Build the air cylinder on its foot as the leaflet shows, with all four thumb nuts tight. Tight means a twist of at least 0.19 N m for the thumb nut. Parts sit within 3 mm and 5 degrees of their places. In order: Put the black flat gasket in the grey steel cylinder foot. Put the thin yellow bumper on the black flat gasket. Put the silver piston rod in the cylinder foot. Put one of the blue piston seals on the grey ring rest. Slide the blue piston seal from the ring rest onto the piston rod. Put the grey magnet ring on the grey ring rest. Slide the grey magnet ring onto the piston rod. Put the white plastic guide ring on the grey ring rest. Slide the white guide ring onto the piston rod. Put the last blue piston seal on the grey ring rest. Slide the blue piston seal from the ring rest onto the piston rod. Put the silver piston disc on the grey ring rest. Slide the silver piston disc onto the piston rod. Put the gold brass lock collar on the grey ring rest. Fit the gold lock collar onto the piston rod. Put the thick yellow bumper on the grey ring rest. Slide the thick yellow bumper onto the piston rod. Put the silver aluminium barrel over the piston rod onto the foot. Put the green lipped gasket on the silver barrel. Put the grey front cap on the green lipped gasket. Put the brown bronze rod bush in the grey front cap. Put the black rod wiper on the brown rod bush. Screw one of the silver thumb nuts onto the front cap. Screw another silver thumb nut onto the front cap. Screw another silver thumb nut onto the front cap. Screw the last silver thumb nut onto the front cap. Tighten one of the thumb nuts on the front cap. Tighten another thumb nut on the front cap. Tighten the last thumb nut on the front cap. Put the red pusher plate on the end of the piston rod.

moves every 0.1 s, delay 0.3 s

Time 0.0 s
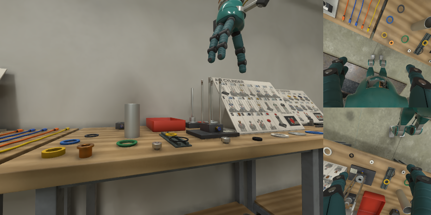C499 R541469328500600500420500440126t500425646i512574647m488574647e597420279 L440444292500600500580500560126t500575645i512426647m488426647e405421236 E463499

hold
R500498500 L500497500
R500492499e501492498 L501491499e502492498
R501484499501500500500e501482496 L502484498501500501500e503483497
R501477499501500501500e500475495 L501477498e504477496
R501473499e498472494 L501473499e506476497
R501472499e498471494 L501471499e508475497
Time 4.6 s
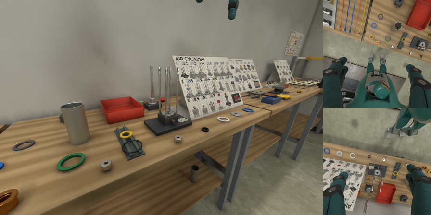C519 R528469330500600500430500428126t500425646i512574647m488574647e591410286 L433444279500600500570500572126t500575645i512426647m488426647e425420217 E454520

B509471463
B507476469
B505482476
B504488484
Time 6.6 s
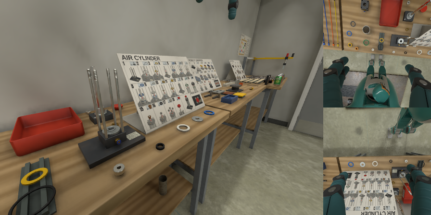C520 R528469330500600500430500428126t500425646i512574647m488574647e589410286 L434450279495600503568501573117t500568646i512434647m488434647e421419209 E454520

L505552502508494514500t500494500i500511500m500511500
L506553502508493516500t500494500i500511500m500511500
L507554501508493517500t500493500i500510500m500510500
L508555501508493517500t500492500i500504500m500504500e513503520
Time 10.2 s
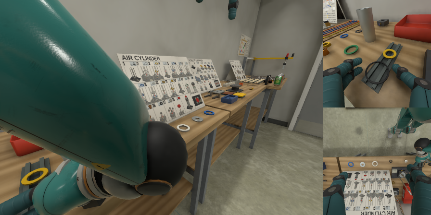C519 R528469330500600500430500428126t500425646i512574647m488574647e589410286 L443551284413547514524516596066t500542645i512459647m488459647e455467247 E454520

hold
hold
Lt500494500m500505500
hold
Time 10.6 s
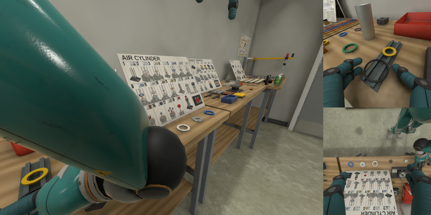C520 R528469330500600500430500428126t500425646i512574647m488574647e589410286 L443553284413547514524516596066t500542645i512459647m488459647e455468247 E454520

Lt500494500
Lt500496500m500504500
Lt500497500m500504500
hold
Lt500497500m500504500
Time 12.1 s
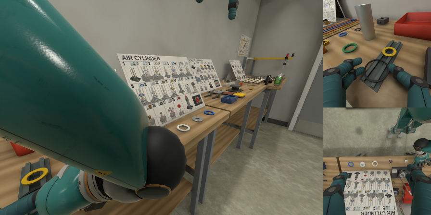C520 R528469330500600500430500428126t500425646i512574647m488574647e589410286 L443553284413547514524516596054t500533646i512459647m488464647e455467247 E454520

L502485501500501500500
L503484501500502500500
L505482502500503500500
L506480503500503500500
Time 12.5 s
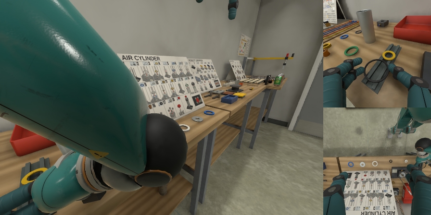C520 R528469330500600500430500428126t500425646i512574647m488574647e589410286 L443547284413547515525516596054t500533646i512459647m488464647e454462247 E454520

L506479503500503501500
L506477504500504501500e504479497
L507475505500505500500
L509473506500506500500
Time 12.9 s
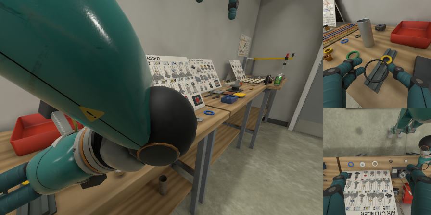C519 R528469330500600500430500428126t500425646i512574647m488574647e589410286 L445539286414547518529516594054t500533646i512459647m488464647e454455246 E454520

L510472508500506500500
L511471510500507500500
L511468512500508500500
L511466514500508500500
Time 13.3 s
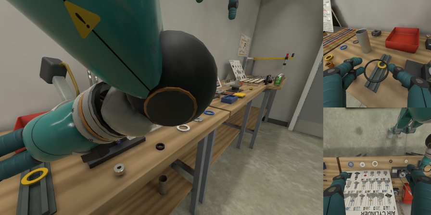C519 R528469330500600500430500428126t500425646i512574647m488574647e589410286 L449528288415547525536516592054t500533646i512459647m488464647e455445244 E454520

L510466517500509500500
L510466519500509500500
L511466522500510500500
L510467527500510500500
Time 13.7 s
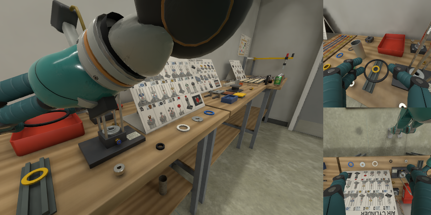C519 R528469330500600500430500428126t500425646i512574647m488574647e589410286 L453514294419547535547516587054t500533646i512459647m488464647e455435240 E454520

L509471531500510500500
L508475532500509500500
L506482533500508500500
L503490533501507500500
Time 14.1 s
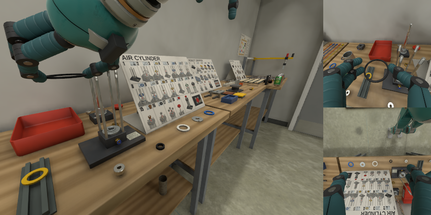C519 R528469330500600500430500428126t500425646i512574647m488574647e589410286 L458499305425547546559516579054t500533646i512459647m488464647e455429237 E454520

L501498531501506500500
L500504526500505501500
L499511517500504500500
L499513510501503500500
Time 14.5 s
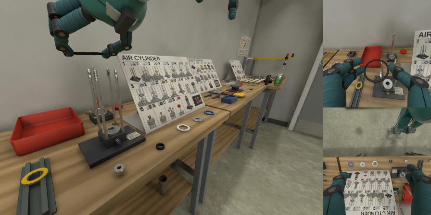C519 R528469330500600500430500428126t500425646i512574647m488574647e589410286 L460493319431547555568516572054t500533646i512459647m488464647e457431238 E454520

L499509504
hold
hold
L500500500
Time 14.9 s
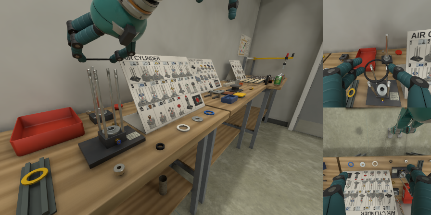C520 R528469330500600500430500428126t500425646i512574647m488574647e589410286 L460497326433547558571516569054t500533646i512459647m488464647e458435241 E454520

hold
L501500500504500505500
L502500500508500511500
L503502500511500514500
L503503499513500515500
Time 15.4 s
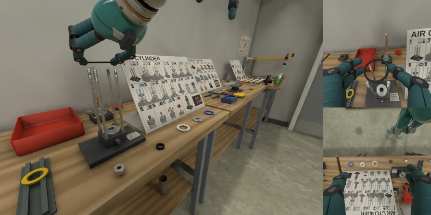C520 R528469330500600500430500428126t500425646i512574647m488574647e589410286 L460497326433545559571516569054t500533646i512459647m488464647e459435241 E454520

L502503498513500515500
L501503499513500514500
L501503500511500511500
L501503499508500508500
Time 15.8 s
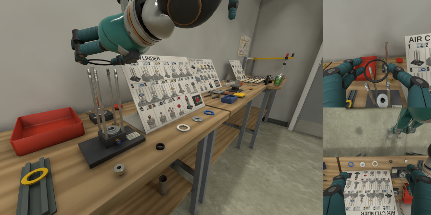C520 R528469330500600500430500428126t500425646i512574647m488574647e589410286 L461497326426520564567519572054t500533646i512459647m488464647e467440244 E454520

L500502500504500505500
hold
L500502500
L500504500
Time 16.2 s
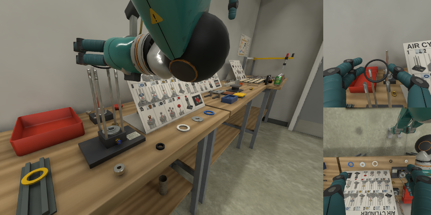C520 R528469330500600500430500428126t500425646i512574647m488574647e589410286 L461498326425500566565518574054t500533646i512459647m488464647e473446245 E454520

L499505500
L499504499
L500505499
L500506500
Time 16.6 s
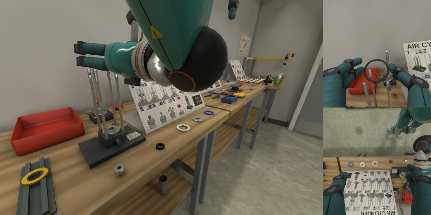C519 R528469330500600500430500428126t500425646i512574647m488574647e589410286 L461499326425499566564518574054t500533646i512459647m488464647e473447246 E454520

L500507500
L501507500
L501508500
L500509500
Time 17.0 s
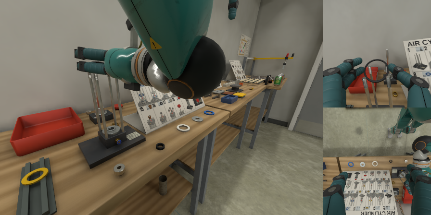C519 R528469330500600500430500428126t500425646i512574647m488574647e589410286 L461502326425499566564518574054t500533646i512459647m488464647e473449246 E454520

L500511500
L501512500
L501514500
L500515500e495516503
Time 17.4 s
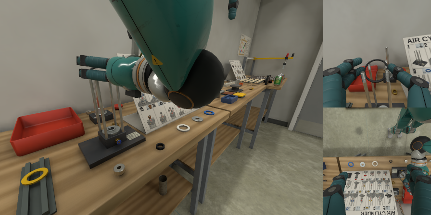C519 R528469330500600500430500428126t500425646i512574647m488574647e589410286 L461505326425499566564518574054t500533646i512459647m488464647e473452247 E454520

L500515500e494516503
L500515499e498514502
L501514500
L501513500
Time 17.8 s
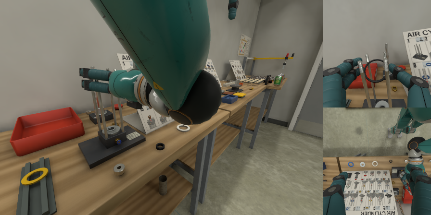C519 R528469330500600500430500428126t500425646i512574647m488574647e589410286 L461511326425499566564518574054t500533646i512459647m488464647e472458248 E454520

L500514500
L499515499
L498515499e496515501
L499516499e492519500
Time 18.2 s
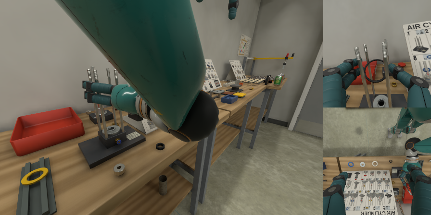C519 R528469330500600500430500428126t500425646i512574647m488574647e589410286 L462517326425499566564518574054t500533646i512459647m488464647e473464249 E454520

L500516500e496518500
L500515500
L501515500498500498500
L501512501496500495500
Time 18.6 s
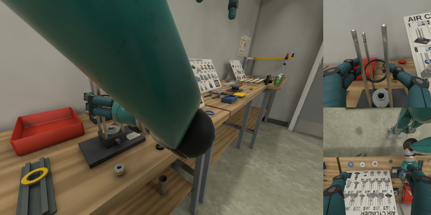C520 R528469330500600500430500428126t500425646i512574647m488574647e589410286 L461524325424499566564518574054t500533646i512459647m488464647e472471249 E454520

L500511501493500492500
L498510501490500490500
L499510501489500488500
L499509501489500488500
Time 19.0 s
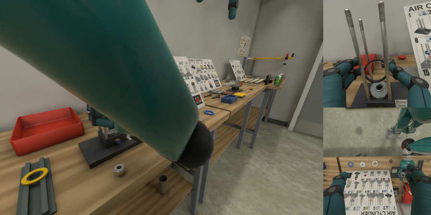C520 R528469330500600500430500428126t500425646i512574647m488574647e589410286 L461530326425505565565518574054t500533646i512459647m488464647e470473249 E454520

L499509500489500488500
L499508501490500488500
L500508501490500489500
L500508501492501491500
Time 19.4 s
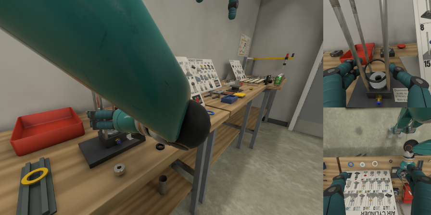C520 R528469330500600500430500428126t500425646i512574647m488574647e589410286 L461535326427528563568519571054t500533646i512459647m488464647e464468249 E454520

L499507501495500494500
L500507500
hold
hold
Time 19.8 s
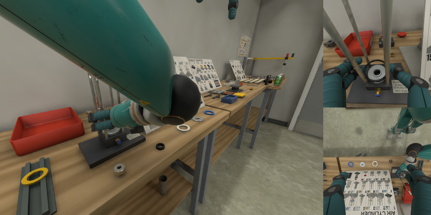C520 R528469330500600500430500428126t500425646i512574647m488574647e589410286 L461539326433547558571517568054t500533646i512459647m488464647e459467248 E454520

hold
L500501500502500502500
L500503500505500505500
L500504500506500507500
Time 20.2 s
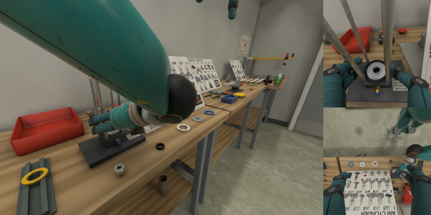C520 R528469330500600500430500428126t500425646i512574647m488574647e589410286 L461541326433548557571517568054t500533646i512459647m488464647e460468248 E454520

L499504500505500506500
L500504500503500503500
L500503500
L500502500
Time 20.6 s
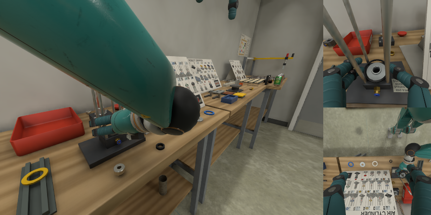C520 R528469330500600500430500428126t500425646i512574647m488574647e589410286 L461541326430539560570518569054t500533646i512459647m488464647e463471248 E454520

L500502500
hold
hold
hold
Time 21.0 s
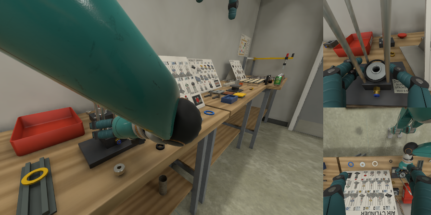C519 R528469330500600500430500428126t500425646i512574647m488574647e589410286 L461543326430537561569518570054t500533646i512459647m488464647e464473248 E454520

E508500
E532498
E565495
E595493
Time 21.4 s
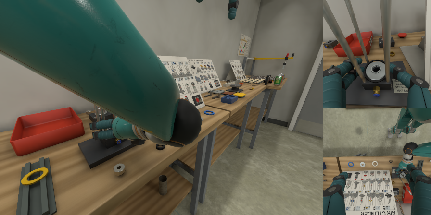C520 R529469330500600500430500429126t500425646i512574647m488574647e589410285 L461543327430537561570518569054t500533646i512459647m488464647e464473249 E455520

E611491
E608492
E585493
E551496
